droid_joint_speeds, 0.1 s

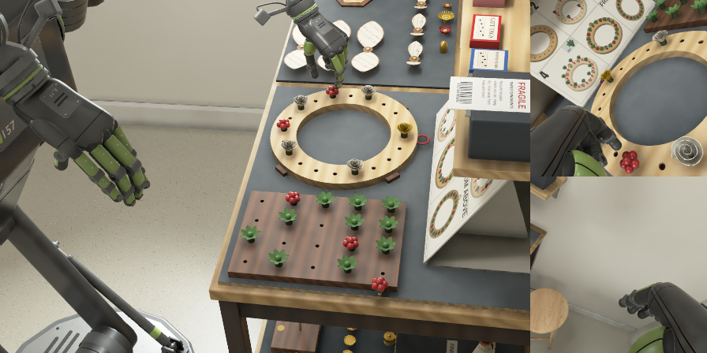R joints 106 45 -51 102 -101 115 -131, 446 -228 499, 0 0 -100, 100 0 0, 96, tips 15 -12 123, 21 106 124, 4 106 125, -13 107 122, -28 104 102. L joints 69 92 -97 82 130 -31 -52, 402 561 72, 2 -2 -100, -96 28 -3, 30, tips 15 -16 124, 15 -78 125, 6 -44 74, -10 -40 66, -21 -39 60. Torso joints 451. Base. Camera 1036 -837 1217, -37 63 -68, 90 43 -9

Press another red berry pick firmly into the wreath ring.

[-0.01, 0.00, 0.00, -0.01, -0.01, -0.01, -0.01, 0.00, 0.000, 0.000, 0.000, 0.000, 0.000, 0.000, 0.000, 0.000, 0.000, 0.000, 0.000, 0.000, 0.000, 0.000, 0.000, -0.04, 0.03, -0.06, 0.00, 0.15, 0.05, -0.16, 0.69, 0.000, 0.000, 0.000, 0.000, 0.000, 0.000, 0.000, 0.000, 0.000, 0.000, 0.000, 0.000, 0.000, 0.000, 0.000, 0.000, 0.000, 0.000, 0.00]
